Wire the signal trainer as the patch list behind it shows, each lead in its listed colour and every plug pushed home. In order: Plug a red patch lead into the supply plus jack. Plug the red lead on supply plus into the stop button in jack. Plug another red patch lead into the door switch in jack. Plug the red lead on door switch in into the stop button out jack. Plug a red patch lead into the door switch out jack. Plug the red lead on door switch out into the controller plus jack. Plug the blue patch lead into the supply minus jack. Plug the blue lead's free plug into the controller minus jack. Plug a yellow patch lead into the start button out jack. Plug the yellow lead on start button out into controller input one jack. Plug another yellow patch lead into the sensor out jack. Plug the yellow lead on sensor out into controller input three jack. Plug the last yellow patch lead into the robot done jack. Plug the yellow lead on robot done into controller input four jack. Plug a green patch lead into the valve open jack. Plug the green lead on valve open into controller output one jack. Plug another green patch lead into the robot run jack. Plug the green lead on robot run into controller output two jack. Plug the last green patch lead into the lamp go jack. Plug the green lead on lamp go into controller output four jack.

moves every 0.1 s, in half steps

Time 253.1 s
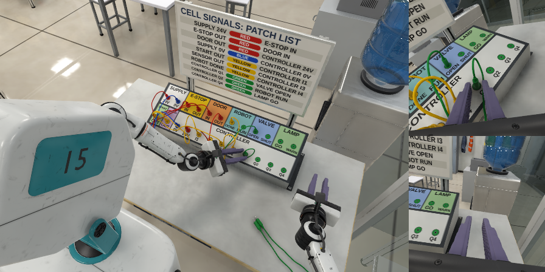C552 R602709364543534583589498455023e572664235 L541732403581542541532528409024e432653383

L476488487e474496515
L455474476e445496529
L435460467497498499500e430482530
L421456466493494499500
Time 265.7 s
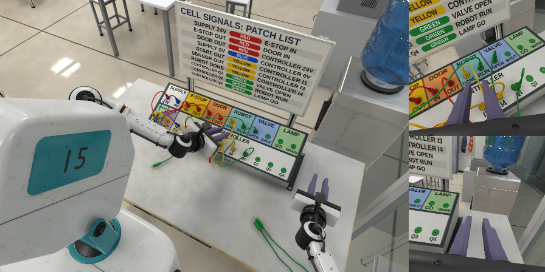C552 R602709364543534583589498455023e572663235 L519712415557554561565515426023e415642388

L415514477464504545500
L420518482463502547500
L423518484462502545500
L422520487462504545500
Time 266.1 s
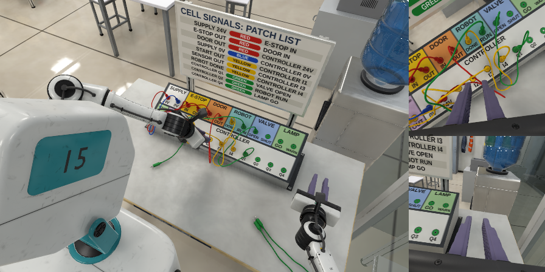C552 R602709364543534583589498455023e572663235 L502715411535584542559515420023e408632386

L422520487464504545500
L421522485464504545500
L420522486462502545500
L421522485462502545500
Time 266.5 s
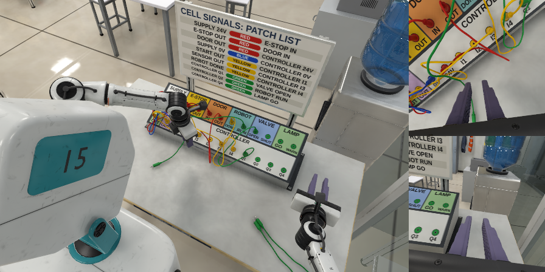C552 R602709364543534583589498455023e572663235 L484719409505599516552511415023e409636388

L423526484464504545500e544532498
L425532484465504546500
L426536485467502545500
L430546485472502538500
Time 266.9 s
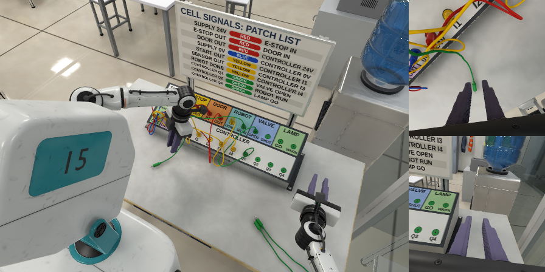C552 R602709364543534583589498455023e572664235 L468726406472595489547504412023e419646388

L434556484475504530500e508590512
L445556487484502521500e488598517
L460554495493500512500
L480536496
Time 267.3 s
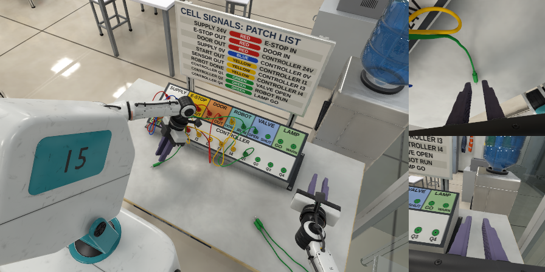C552 R602709364543534583589498455023e572664235 L456738403456587477546499411023e419663390

L494516496
hold
hold
L498502501
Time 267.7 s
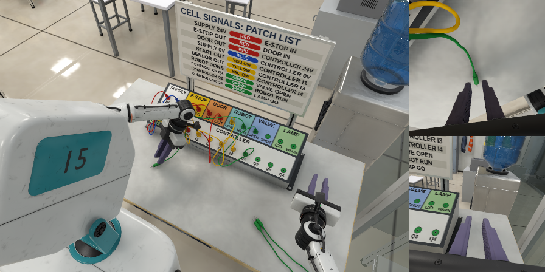C552 R602709364543534583589498455023e572664235 L455740403456587477546500411023e418664390

L490516498
L485530496499502503500
L487534497
L495530498
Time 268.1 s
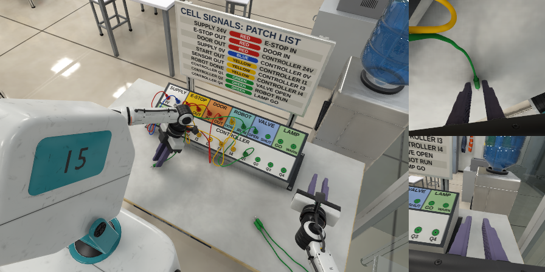C552 R602709364543534583589498455023e572664235 L453746402455586477545500411023e417667391

L498516501
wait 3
L500500500500500500477
hold
hold
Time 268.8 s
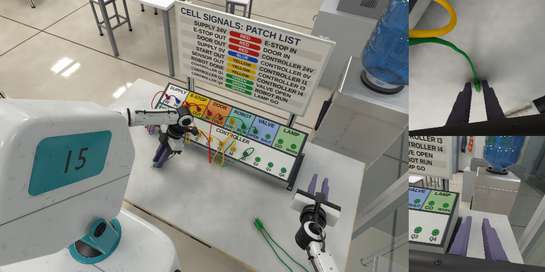C552 R602709364543534583589498455023e572664235 L453747402455586477545500411023e417668391

hold
hold
hold
L506484499
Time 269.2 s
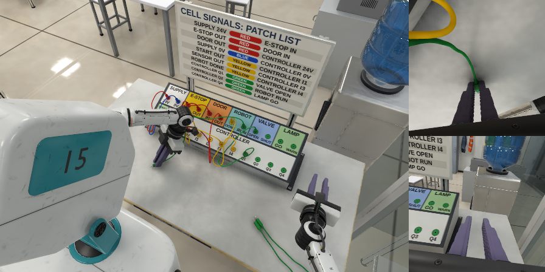C552 R602709364543534583589498455023e572664235 L453747402455586477545500411011e417668391

L514454497
L535432494505502497500
L560422490515506490500
L579428488527510482500
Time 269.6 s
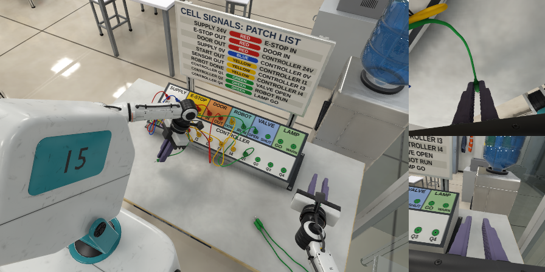C552 R602709364543534583589498455023e572664235 L460734401457589483543503410011e419661390

L586442489536514473500e501438493
L587456491540514467500e493444495
L586462493537514462500e487456497
L586468493532516457500e482466500
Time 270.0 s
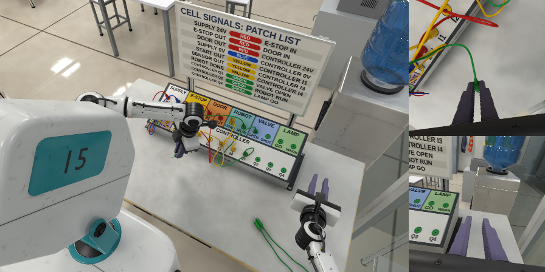C552 R602709364543534583589498455023e572664235 L479723399479597514536521409011e419649388

L585474491529516455500e477474503
L584478490528516453500
L582480491525516452500
L581484489523516451500
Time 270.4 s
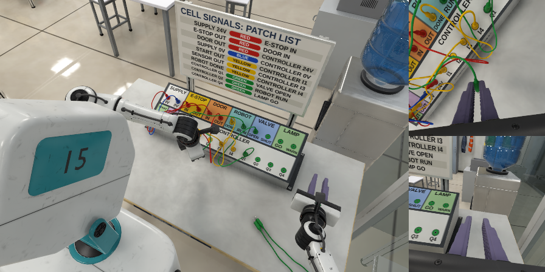C552 R602709364543534583589498455023e572664235 L497718396516592535533529410011e414645389

L578486486522516449500
L576486487519516448500
L579488488516516447500
L582490491516518447500
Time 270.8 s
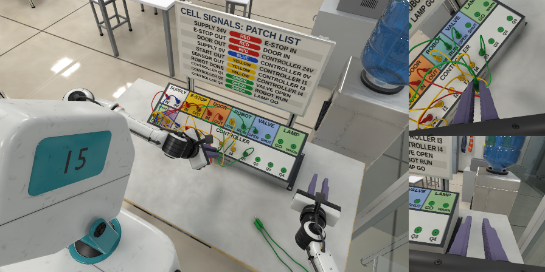C552 R602709364543534583589498455023e572664235 L515716394554572544534529411011e411650391

L587492491518518446500
L591494495518518446500
L594498496516518447500
L595512502515516454500
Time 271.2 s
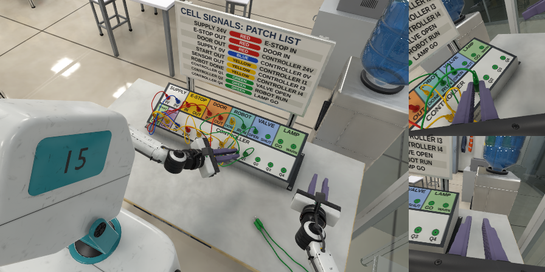C552 R602709364543534583589498455023e572664235 L534715392582540541533526409011e412669392

L597530510514512464500
L580542518509508478500
L549550518505504491500
L523538515
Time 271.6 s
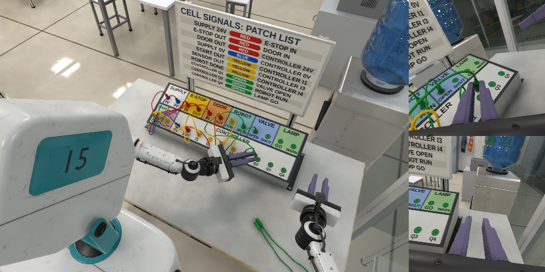C552 R602709364543534583589498455023e572664235 L551723394590522537531527409011e420687386

L507520510502498499500
hold
hold
hold
hold
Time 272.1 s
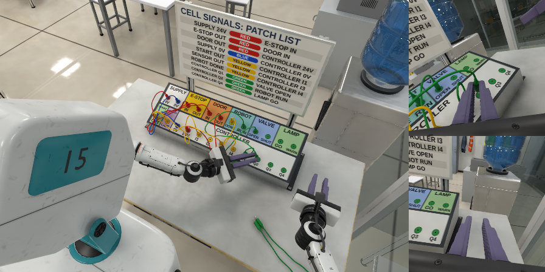C552 R602709364543534583589498455023e572664235 L552725395590521538532527409011e421689385

hold
L506500499
L513502498
L511506499
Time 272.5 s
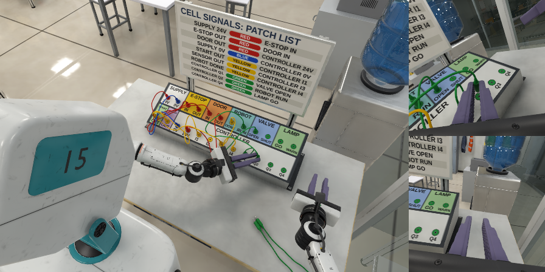C552 R602709364543534583589498455023e572664235 L554726395590521538532527409011e423689384

L505510502
L504514504
L504516503
L502516504
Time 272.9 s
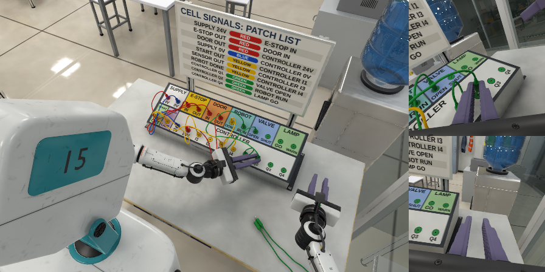C552 R602709364543534583589498455023e572664235 L555728396590520538532528409011e423691383

L502520504
L503522505
hold
hold
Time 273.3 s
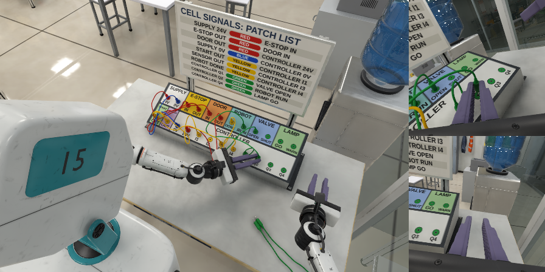C552 R602709363543534583589498455023e572664235 L555728396591519538532528409011e423693382

L499508498
L497498495
L499496494
L498494496
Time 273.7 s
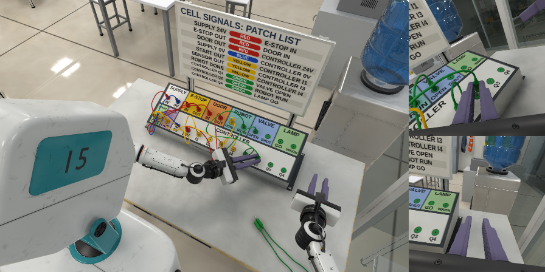C552 R602709364543534583589498455023e572664235 L554727395590521538532527409011e424691383

hold
hold
L498500505
L495502509502500499500
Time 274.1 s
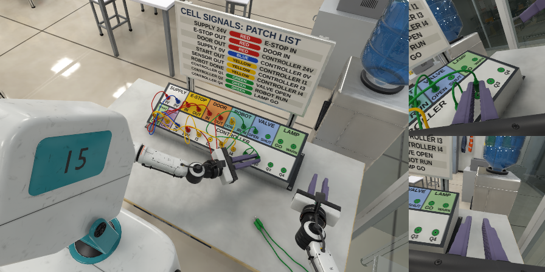C552 R602709364543534583589498455023e572664235 L554727395590521538532528409011e423691383

L498504510
L499508507
L503510505
L503516505
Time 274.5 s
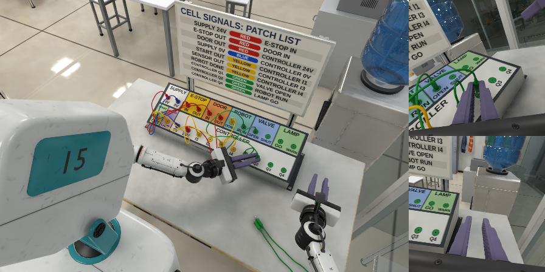C552 R602709364543534583589498455023e572664235 L554728396591519538532528409011e423692383

hold
hold
L498504501
L496494497
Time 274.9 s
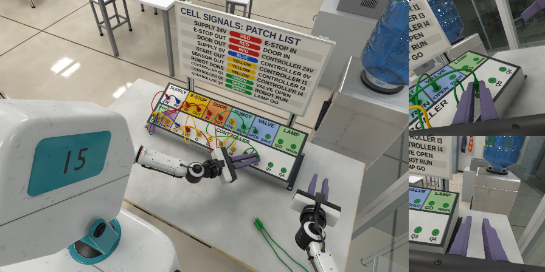C552 R602709364543534583589498455023e572664235 L554728396590520538532528409011e423692383

L496492497
hold
hold
hold
L501500497
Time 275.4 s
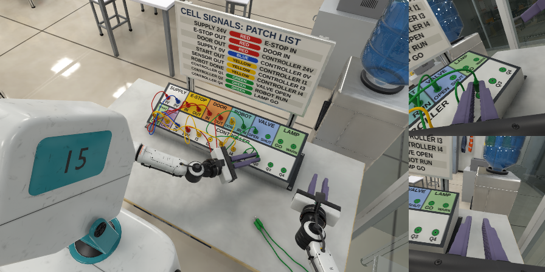C552 R602709364543534583589498455023e572664235 L553727396590520538532528409011e422690384

L500502496
L501506497
L501508502
L502512504
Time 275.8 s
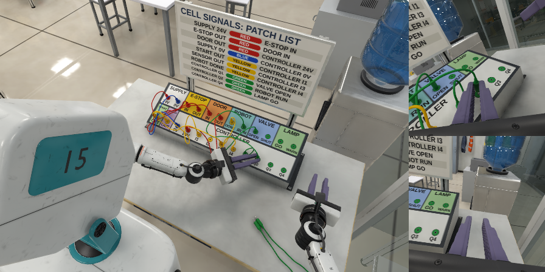C552 R602709364543534583589498455023e572664235 L554728396590520538532528409011e423691383

L503514505
L500510504
hold
hold
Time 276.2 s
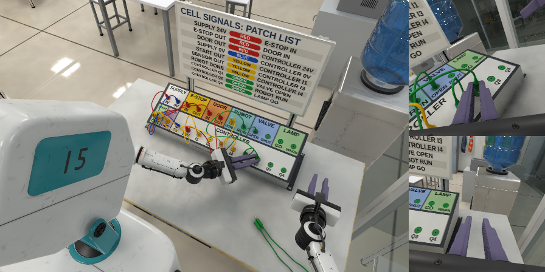C552 R602709364543534583589498455023e572664235 L554729396591520538532528409011e423693382

L503516505
L504526509
L506536513
L506548517
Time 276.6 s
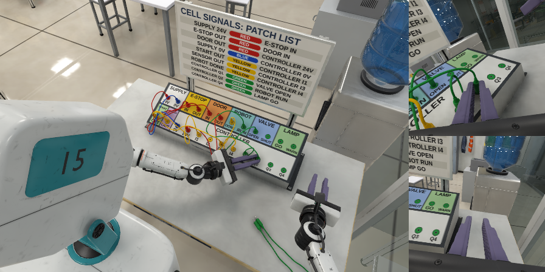C552 R602709363543534583589498455023e572664235 L555731397591517537532528410011e423695381

L503544516
L503540514
L500520509
L496502504
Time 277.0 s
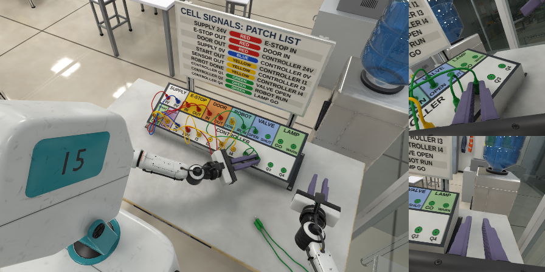C552 R602709363543534583589498455023e572664235 L554731397591518537532528409011e423697381

L496498502
hold
hold
hold
L497498504500500500515
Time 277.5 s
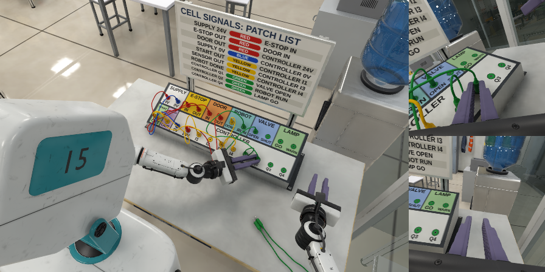C552 R602709364543534583589498455023e572664235 L554731397590521537531528409011e423694382

L497498504500500500512
hold
hold
hold
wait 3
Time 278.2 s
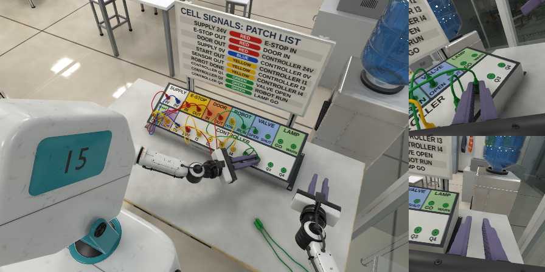C552 R602709364543534583589498455023e572664235 L554731397591521537531527409020e423693382

hold
hold
R496502497501502502500 L496498497
R475508486501506511500 L477492485
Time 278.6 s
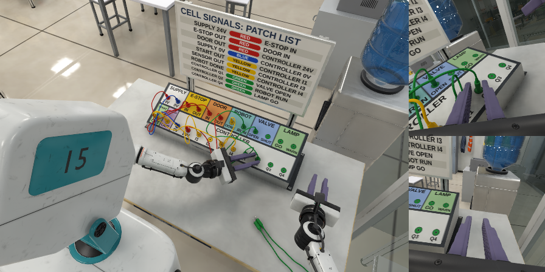C552 R601710363544535583589500453023e572664235 L553730397590521537531528409023e422693382

R456516475499512521500 L452486475
R453518472501518533500 L426478472
R461518475502524544500 L409474478500498500500
R467516478499526547500 L398478506501494502500
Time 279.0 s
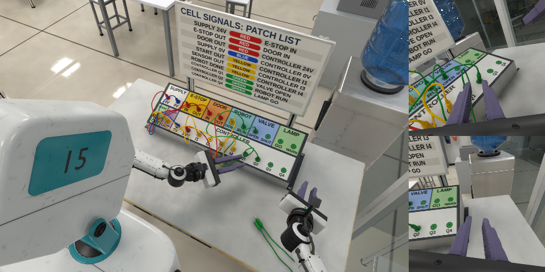C552 R591714357544547576577523441023e571664233 L536726392590521539532528410023e409691388

R468512480499526547500 L393482537502492504500
R467510483501526547500 L389484555503488505500e404470518
R469512482499526547500 L386484558503482505500e408466512
R471512481499526547500 L385484566501480506500
